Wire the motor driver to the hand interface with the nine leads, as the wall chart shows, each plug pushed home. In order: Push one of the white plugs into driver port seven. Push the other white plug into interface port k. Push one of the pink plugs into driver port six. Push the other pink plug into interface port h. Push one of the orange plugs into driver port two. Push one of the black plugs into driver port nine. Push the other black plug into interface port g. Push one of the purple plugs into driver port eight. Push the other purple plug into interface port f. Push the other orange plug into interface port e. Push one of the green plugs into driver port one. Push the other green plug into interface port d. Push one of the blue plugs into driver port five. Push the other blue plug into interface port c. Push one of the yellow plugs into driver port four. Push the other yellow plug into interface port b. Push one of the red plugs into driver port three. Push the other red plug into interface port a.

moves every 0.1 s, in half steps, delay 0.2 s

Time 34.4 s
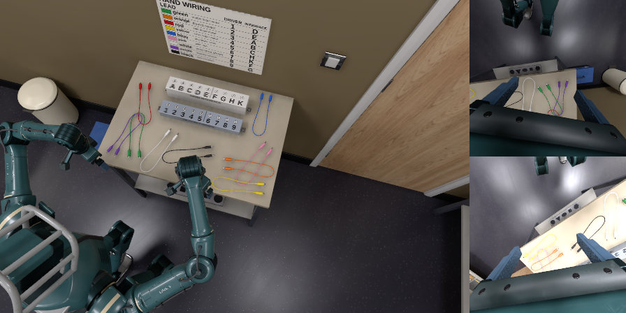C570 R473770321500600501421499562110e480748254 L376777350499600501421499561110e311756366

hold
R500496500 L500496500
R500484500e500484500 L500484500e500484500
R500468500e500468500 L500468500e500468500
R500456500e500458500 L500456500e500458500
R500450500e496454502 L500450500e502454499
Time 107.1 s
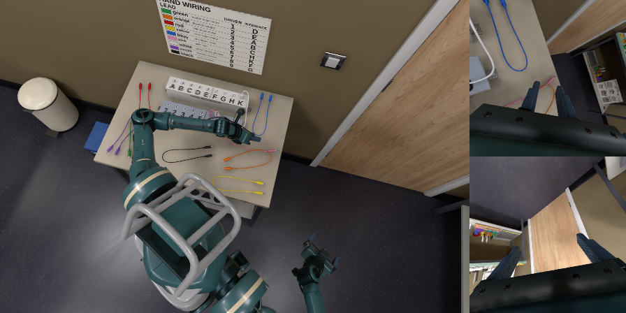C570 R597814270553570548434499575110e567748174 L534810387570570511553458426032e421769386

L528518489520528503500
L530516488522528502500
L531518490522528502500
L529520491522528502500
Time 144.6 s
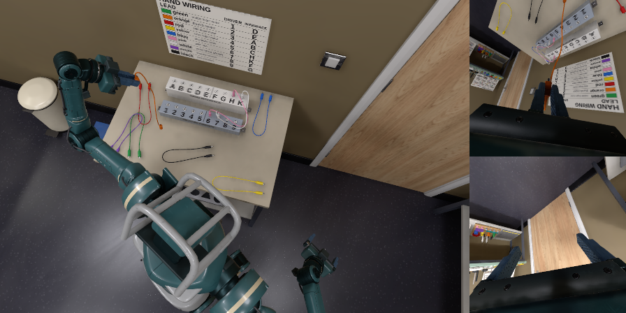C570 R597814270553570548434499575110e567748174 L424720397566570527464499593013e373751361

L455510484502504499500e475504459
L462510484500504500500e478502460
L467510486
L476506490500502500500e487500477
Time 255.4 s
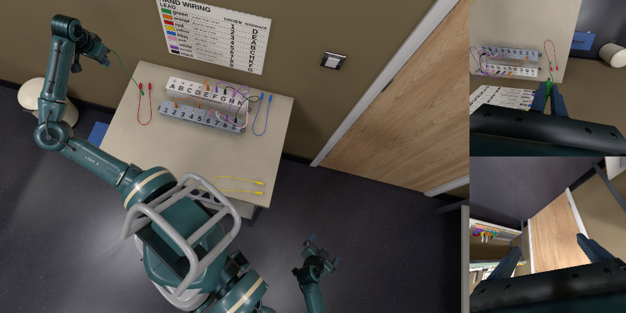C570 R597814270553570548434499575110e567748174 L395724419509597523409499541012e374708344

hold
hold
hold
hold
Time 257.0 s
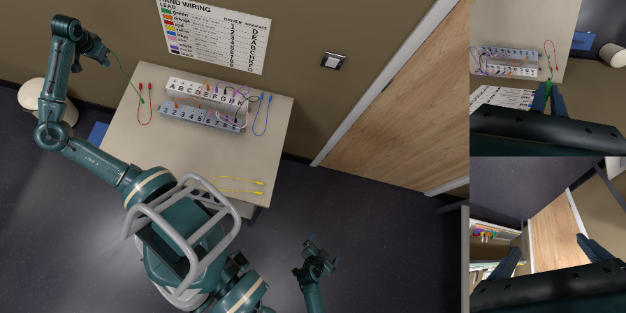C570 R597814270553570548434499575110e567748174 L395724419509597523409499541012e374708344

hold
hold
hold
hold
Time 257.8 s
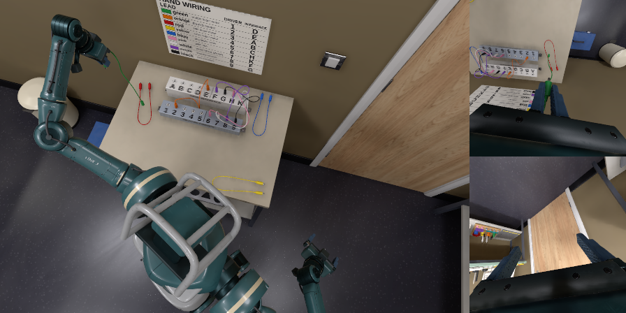C570 R597814270553570548434499575110e567748174 L395724419509597523409499541012e374708344

hold
hold
hold
hold
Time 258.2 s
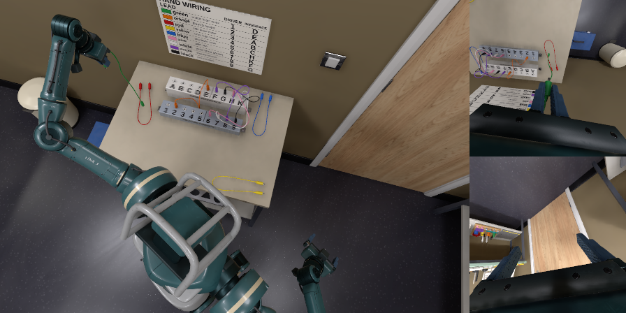C570 R597814270553570548434499575110e567748174 L395724419509597523409499541012e374708344

hold
hold
hold
hold
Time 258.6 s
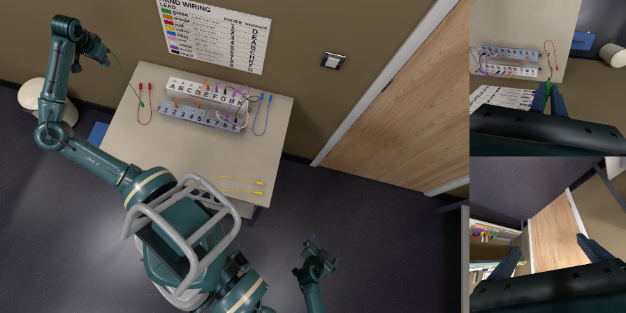C570 R597814270553570548434499575110e567748174 L395724419509597523409499541012e374708344

hold
hold
hold
hold
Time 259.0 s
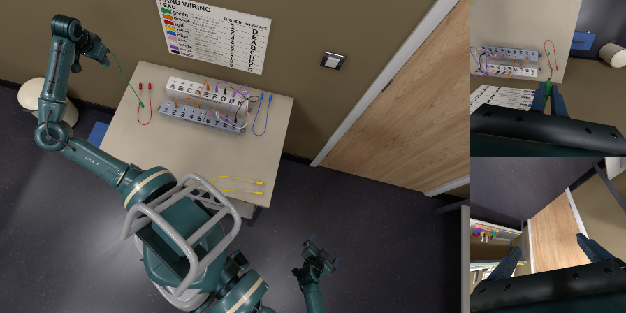C570 R597814270553570548434499575110e567748174 L395724419509597523409499541012e374708344

hold
hold
hold
hold
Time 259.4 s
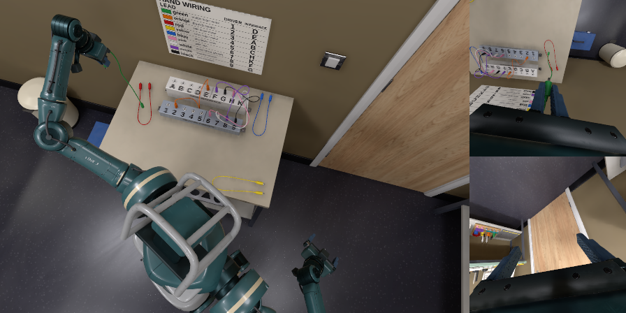C570 R597814270553570548434499575110e567748174 L395724419509597523409499541012e374708344

hold
hold
L510500469
L519500439498502501500
L524498427496502502500e481498453
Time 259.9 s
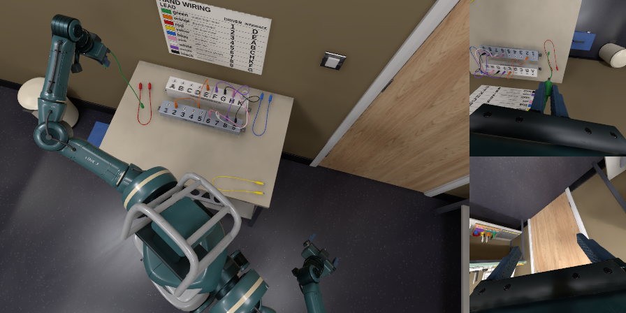C570 R597814270553570548434499575110e567748174 L395724419509597523409499541012e374708344

L528502430
L531506433496502502500
L533506436
L537508439
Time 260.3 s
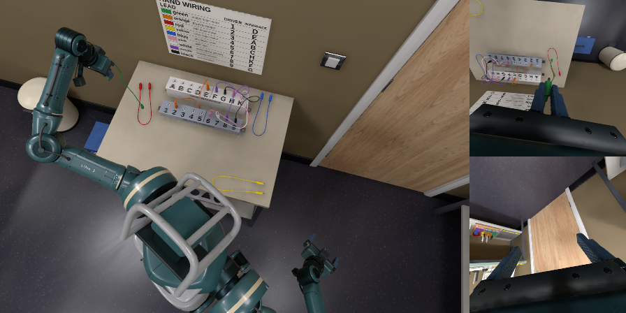C570 R597814270553570548434499575110e567748174 L400724405508597522409498542012e369709334

L540512439
L542518443497502499500
L541524446e494504472
L543530449
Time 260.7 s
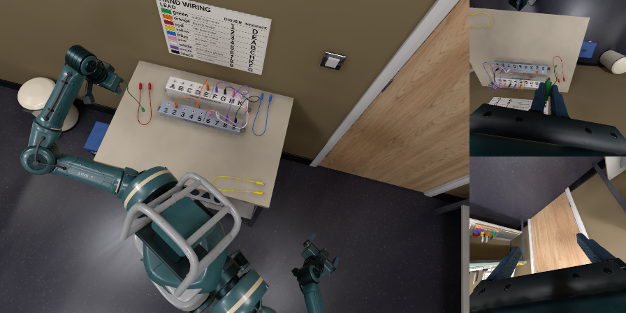C570 R597814270553570548434499575110e567748174 L408726391507597521409497542012e367710327

L543536454e489520492
L542544465499502498500e485534515
L541550480501504497500
L539556497507504496500
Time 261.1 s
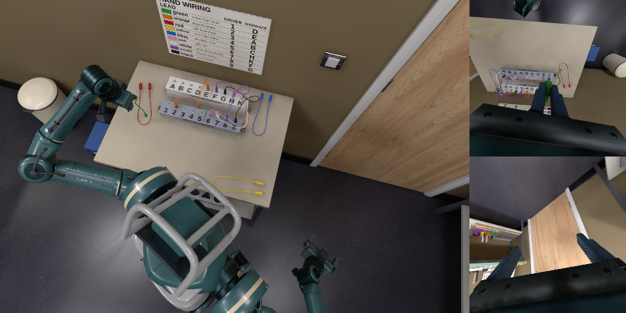C570 R597814270553570548434498575110e567748174 L418733380507598520410498543012e365712322

L536562512511502494500
L529562523514502492500
L525560532518504490500
L519558535518504490500
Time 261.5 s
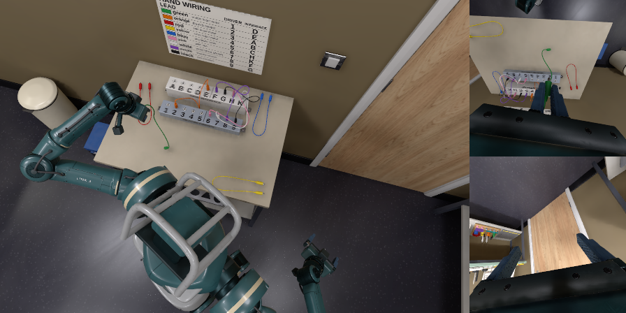C570 R597814270553570548434499575110e567748174 L427746378510596524411498545012e363718325

L514558538516504491500
L510558543516504491500
L505556547518504490500
L502552549518502492500
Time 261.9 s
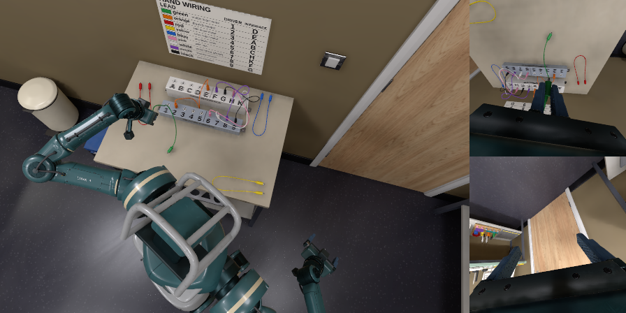C570 R597814270553570548434499575110e567748174 L431759386518592535412499547012e361725325

L498550551517502493500
L499550553516504491500
L499548556514504492500
L498544558514502492500
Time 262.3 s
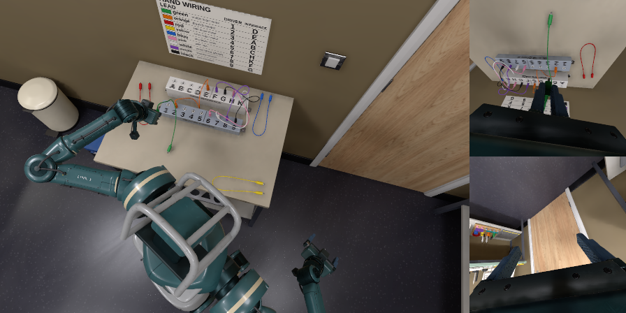C570 R597814270553570548434499575110e567748174 L432771397525585546413498549012e360729325

L497542561512502493500
L494538565512504493500
L494534567511504494500
L492532568511502494500
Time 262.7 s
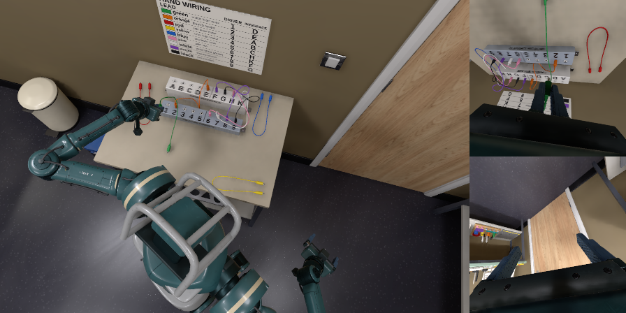C570 R597814270553570548434499575110e567748174 L432782409531579553414499552012e360731329

L492532568511502494500
L491534567510504497500
L493540561506502499500
L494550551504500498500
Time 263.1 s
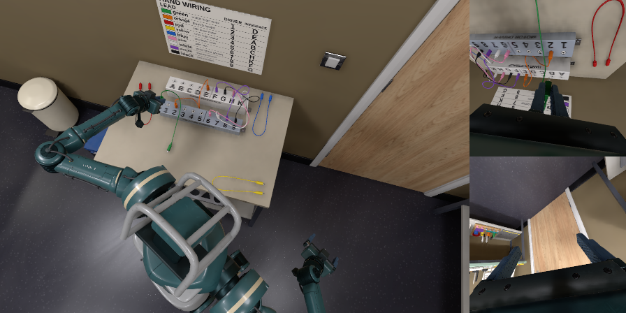C570 R597814270553570548434499575110e567748174 L431789424537573558416499554012e362734337

L495558541
L496564530
L497568520
L497570511
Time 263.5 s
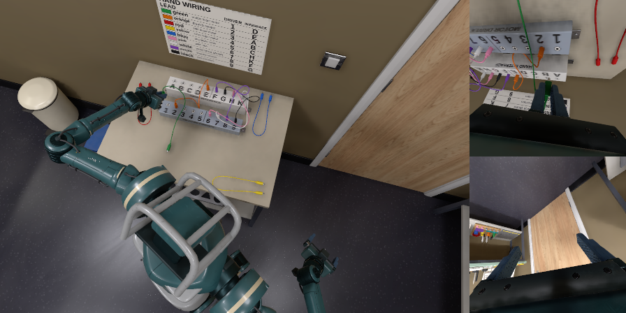C570 R597814270553570548434499575110e567748174 L431800435539570560417499555012e365737347

L497570504
L500552500
L500530500
L499512498
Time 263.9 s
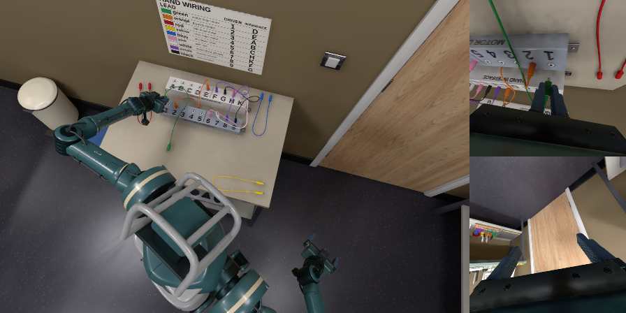C570 R597814270553570548434499575110e567748174 L430815438539570560417498555012e369739354

hold
hold
hold
hold
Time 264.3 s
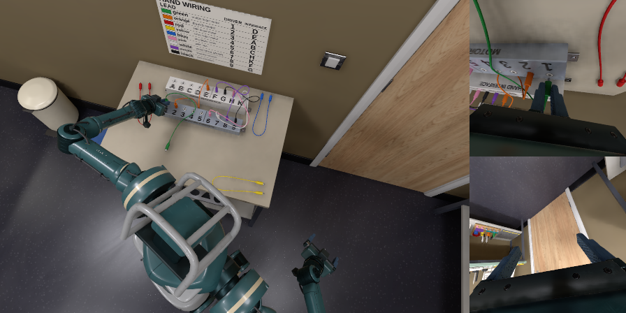C570 R597814270553570548434499575110e567748174 L430820438538570560417498555012e369741355

hold
hold
hold
L500504500
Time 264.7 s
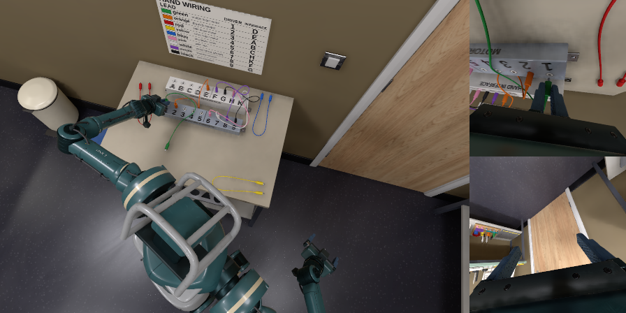C570 R597814270553570548434499575110e567748174 L430819438538570560417498555012e369741355

L498508501
L500508500
L500506500
L500506500
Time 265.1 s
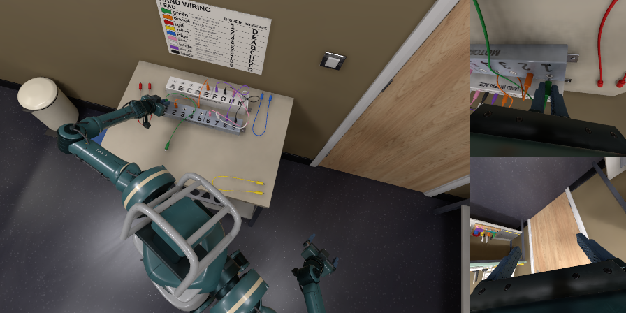C570 R597814270553570548434499575110e567748174 L430820438538570560417498555012e370741355

L500508500
L500510500
L500510500
hold
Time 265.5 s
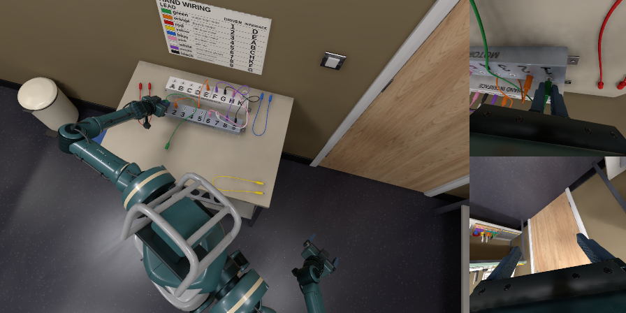C570 R597814270553570548434499575110e567748174 L430822438539570560417498555012e370742356

hold
L500510500
L500512500
L500514500
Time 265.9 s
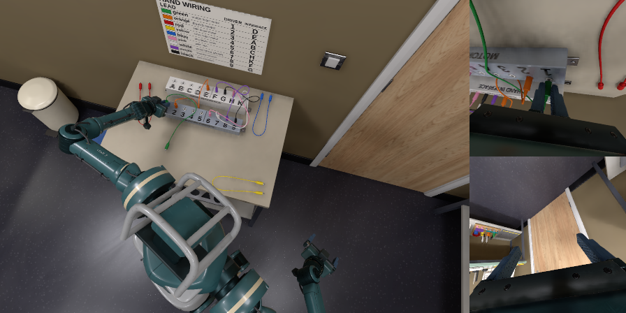C570 R597814270553570548434498575110e567748174 L430822438539570560417498555012e370742356

L500518500
L500520500
L500520500
L500518500
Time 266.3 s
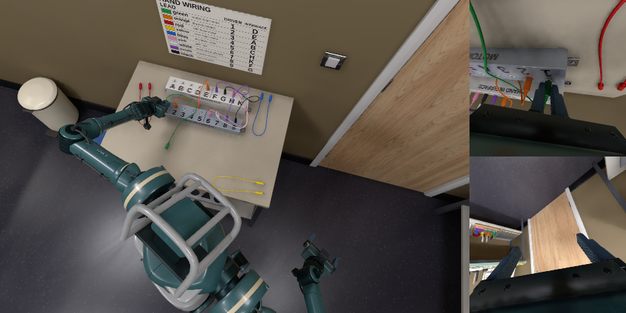C570 R597814270553570548434498575110e567748174 L430823437539569561417498555012e370743356

hold
hold
L500518500
hold
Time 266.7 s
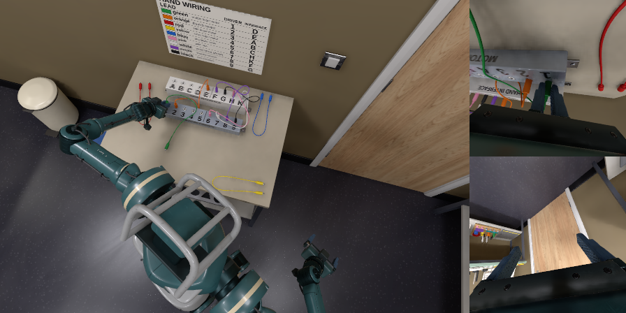C570 R597814270553570548434498575110e567748174 L430823437539569561417498555012e370743356

L501512502
L501506502
L501502502
L501500502
L501498502
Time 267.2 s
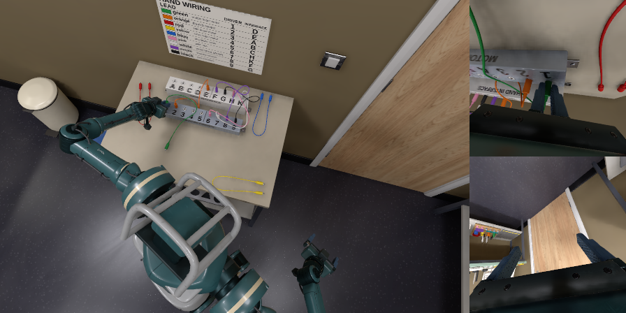C570 R597814270553570548434499575110e567748174 L430823438539570560417498555012e370743356

hold
hold
L500498500500500500514
L500498500500500500512
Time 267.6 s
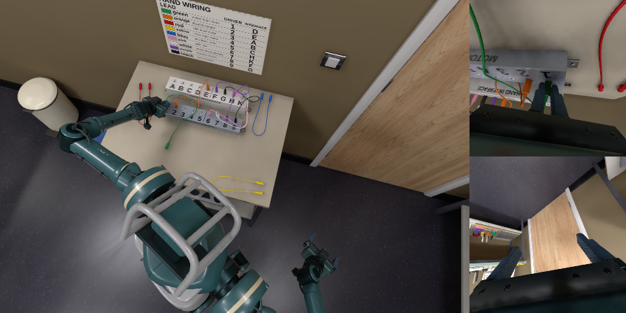C570 R597814270553570548434499575110e567748174 L430823438538570560417498555012e370742356

L500500500
hold
L495494496
L490482485e485494476
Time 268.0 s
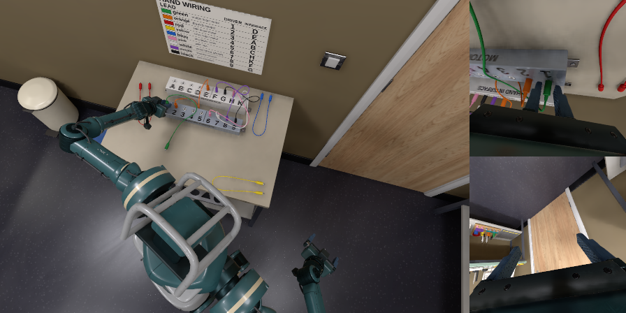C570 R597814270553570548434499575110e567748174 L430823438538570560417498555024e370742356

L486470478
L486462478500500500506
L488460482500500500505
L490458485
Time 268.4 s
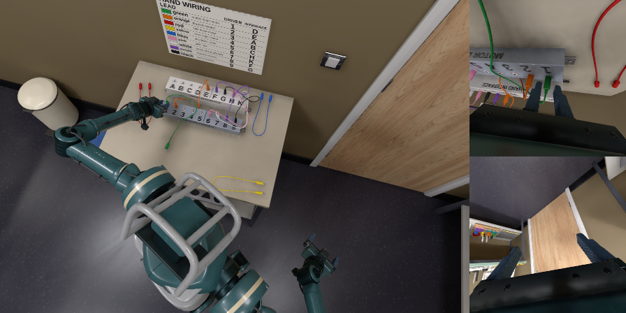C570 R597814270553570548434499575110e567748174 L428818434538570560417498555024e368741352

L490458485500502500503
L490460485
L493470488
L497486495
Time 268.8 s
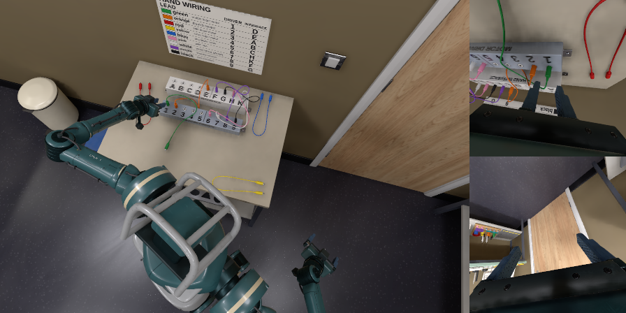C570 R597814270553570548434499575110e567748174 L425809431538570560417498556032e365735346

hold
L500500500
hold
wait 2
L506496485489498508500
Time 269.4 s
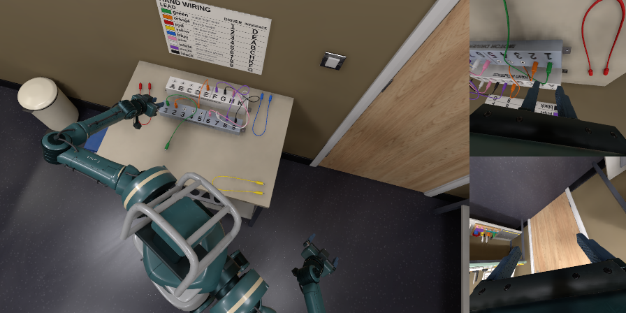C570 R597814270553570548434499575110e567748174 L425806429539570560417498556032e364732343

L511490471475498516500
L515488465471498518500e507494512
L515492465471500518500
L511494466470498521500
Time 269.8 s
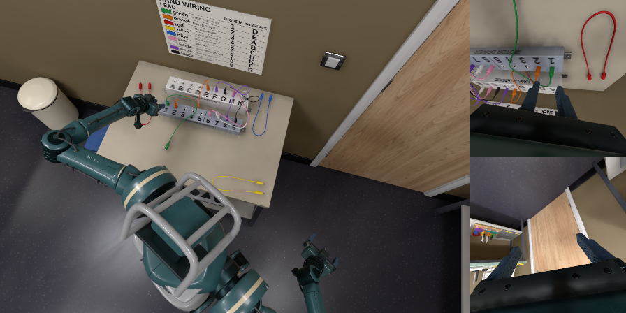C570 R597814270553570548434499575110e567748174 L426804425532580551417498555032e365731344

L511496466470498521500
L511496466471498518500
L509498467471498518500
L508498468469496519500
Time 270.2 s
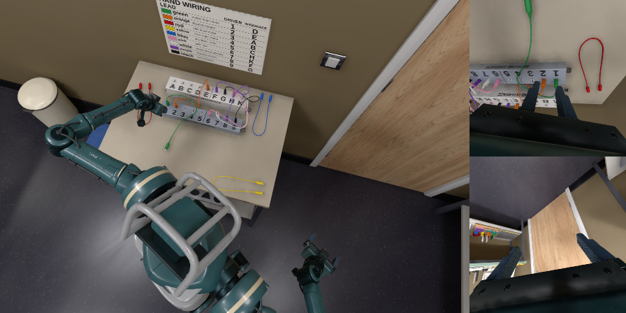C570 R597814270553570548434499575110e567748174 L429803418519593532416498554032e367730349

L506500469469496519504
L506500469471496518500
L506502469471496518497
L503504469468496517500
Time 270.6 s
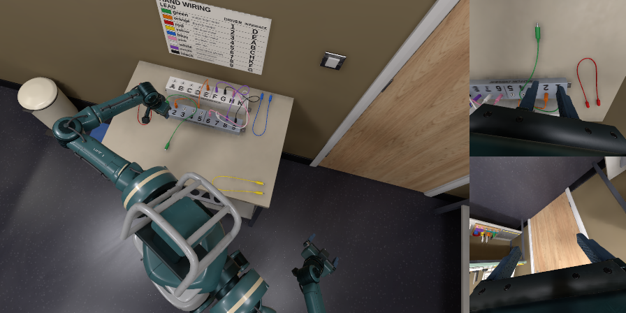C570 R597814270553570548434499575110e567748174 L431803411505599510415499552036e371732356

L501508470468494517500
L504514470470492516500
L504518470470492516500
L502522471470492516500
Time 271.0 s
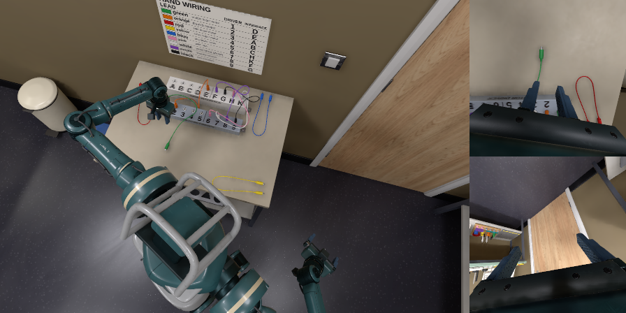C570 R597814270553570548434499575110e567748174 L431804404491599487413499549033e377736364

L501526472470490516500
L500530475471490514500
L501532472470488512500
L499532473470488512500
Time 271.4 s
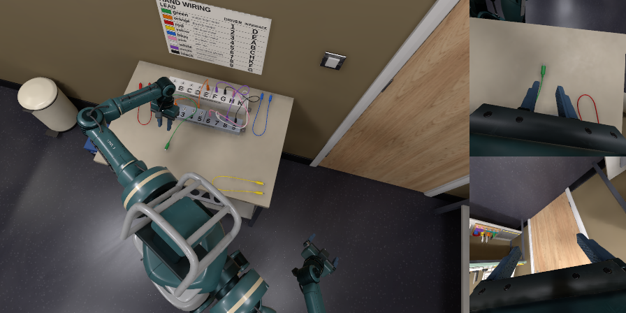C570 R597814270553570548434499575110e567748174 L432809397482591464410499543033e383742371

L499536473470488512500
L497538474470488512500
L496538477472488511500
L498524488485492506500
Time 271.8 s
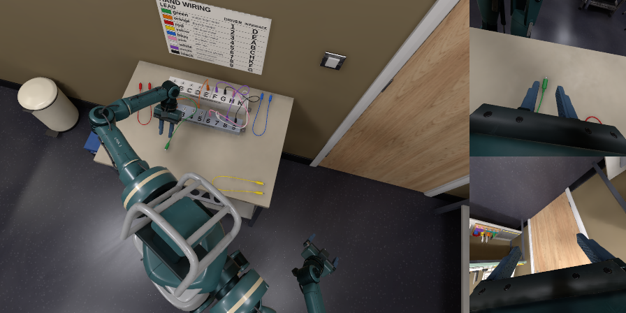C570 R597814270553570548434499575110e567748174 L432817391478578442406500535033e389749376

hold
L500500500500500500500
hold
hold
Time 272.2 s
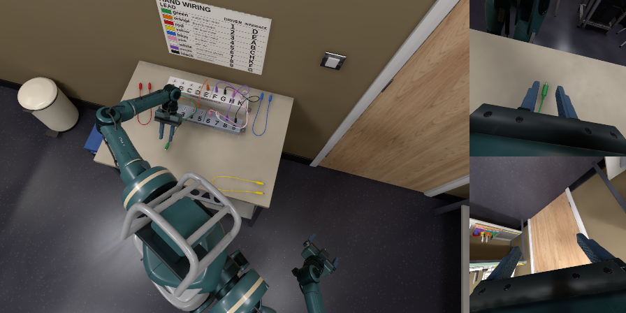C570 R597814270553570548434499575110e567748174 L431821389478571433405499530033e393753378

L500520496500502500503
L497540490500506500495
L494548489500508500500
L495546491500506500500
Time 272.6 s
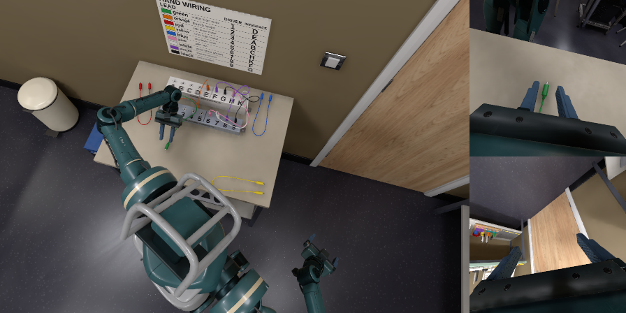C570 R597814270553570548434499575110e567748174 L431824388478571433405499531036e393754378

L499534494500504500500
L499524498
L500514500
L500508500
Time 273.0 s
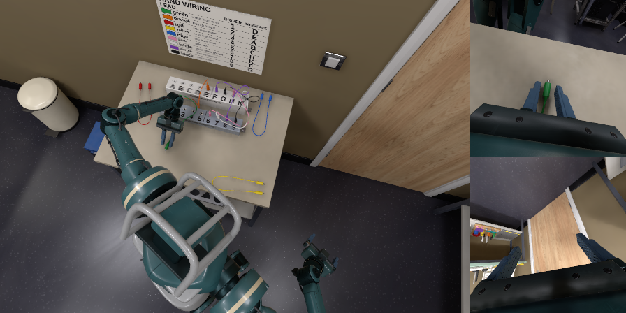C570 R597814270553570548434499575110e567748174 L431832387475571434406500535028e395757379

hold
hold
L500500500500500500472
hold
hold
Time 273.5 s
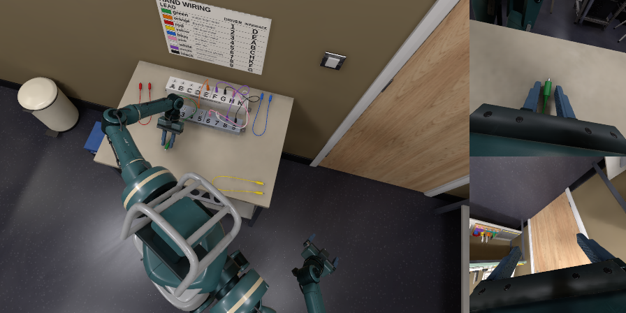C570 R597814270553570548434499575110e567748174 L431834387475571434406499535028e396758379

hold
hold
hold
hold
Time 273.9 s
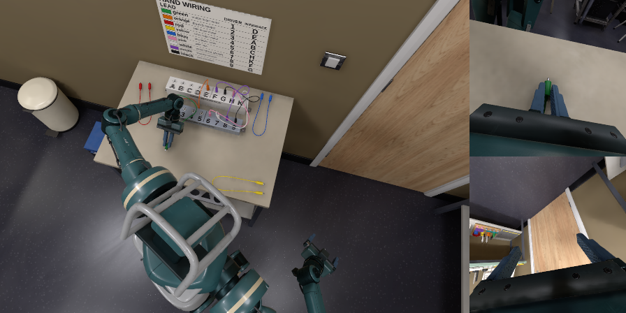C570 R597814270553570548434499575110e567748174 L431834387475571434406499535012e396758379

hold
L502464504507504496500
L506426506515510494500
L508416510520514491500
L512422514524516489500
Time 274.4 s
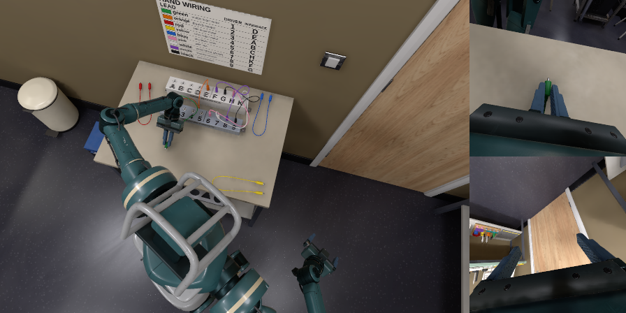C570 R597814271553570548434499575110e567748174 L431829387475574438407500537012e394756379

L518432520525516488500
L521440522526514486500
L523448526528514485500
L525454529527514483500
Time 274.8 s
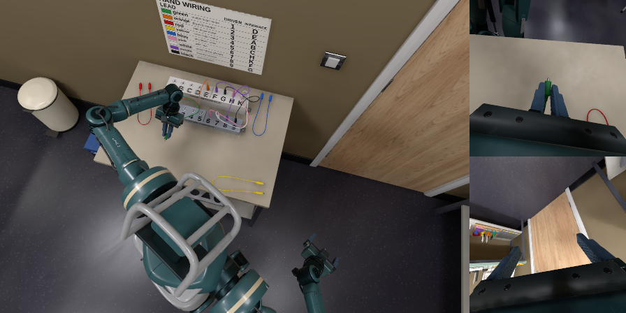C570 R597814270553570548434499575110e567748174 L434812391475586456412499548012e388747375

L526460531527516483500
L527464533527516483500
L527466533526514481500
L528468535525514479500e488496491
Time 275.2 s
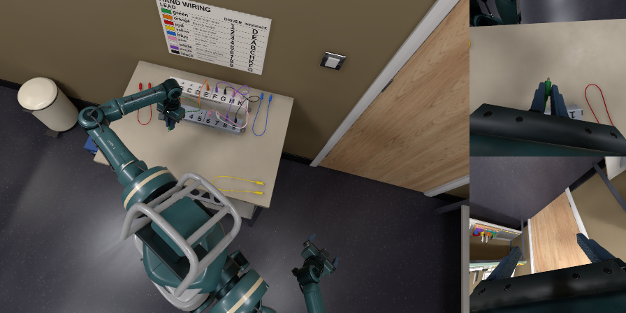C570 R597814270553570548434499575110e567748174 L440802397483596478418499558012e384743372

L527472537525516479500
L528474539522518479500
L528476539522518479500
L528478539522518479500
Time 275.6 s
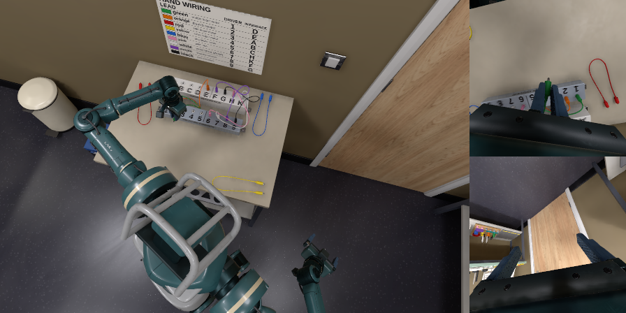C570 R597814270553570548434499575110e567748174 L446795405497600499426498567012e382742370

L528478539520520478500
L532478542520520478500
L533480543519520476500
L531482544517522477500
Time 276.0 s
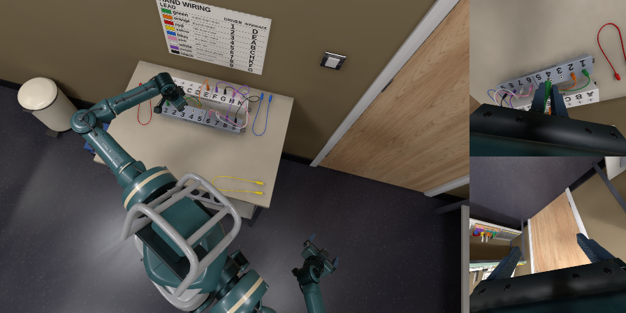C570 R597814270553570548434499575110e567748174 L452790414514598513436499577012e380740368

L530486547514522476500
L532488551514522476500
L530490554514522476500
L526492556513524474500
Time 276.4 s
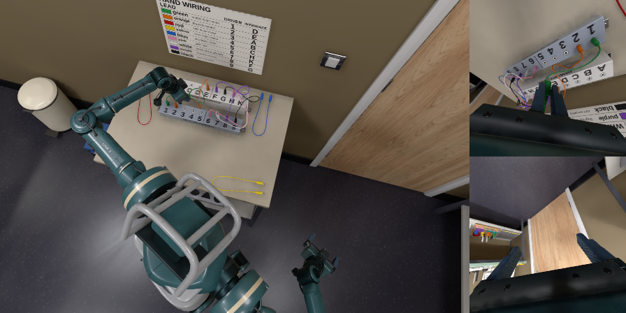C570 R597814270553570548434499575110e567748174 L459787425534592521450499586012e380740368

L523498563512524475500
L520506566510524476500
L513522570508524477500
L508536573506524478500
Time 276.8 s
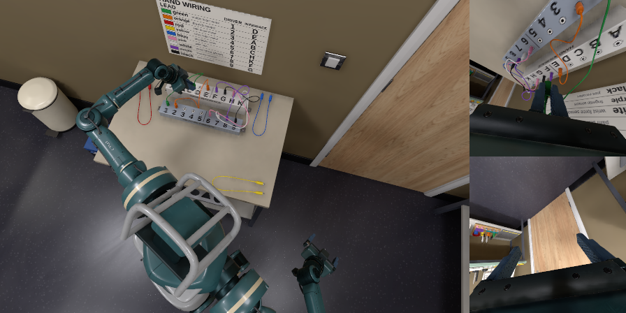C570 R597814270553570548434499575110e567748174 L465786438554581521466499594012e383743371

L509552566505520484500
L509566554505514488500
L507578537e546532525
L505580522
